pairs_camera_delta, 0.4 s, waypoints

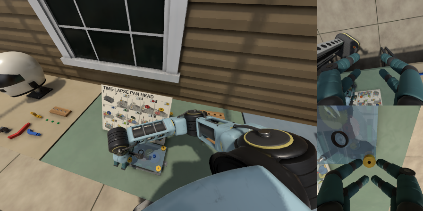R -164 260 558, -11 64 76, -25 72 -65, 26, tips 19 -22 131, 19 20 131, -19 10 127, -19 -10 127. L -500 318 122, 0 67 75, -91 -32 28, 40, tips 19 28 131, 19 -28 131, -19 -28 131, -19 27 131. Base. Head -30 48. Camera 676, 0 -67 -74

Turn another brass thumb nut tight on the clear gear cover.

R: position x=+5 y=+12 z=-12 rotation rx=-0.7 ry=-38.8 rz=-43.2 grip=+2 thumb thumb_x=+0 thumb_y=+0 thumb_z=+0 index index_x=+0 index_y=+2 index_z=+0 middle middle_x=+0 middle_y=+10 middle_z=+3 ring ring_x=+0 ring_y=-11 ring_z=+4 | L: position x=+1 y=+0 z=+0 grip=+1 thumb thumb_x=+0 thumb_y=+0 thumb_z=+0 index index_x=+0 index_y=+0 index_z=+0 middle middle_x=+0 middle_y=+0 middle_z=+0 ring ring_x=+0 ring_y=+1 ring_z=+0 | base forward=+0 left=+0 turn_left=+0.0
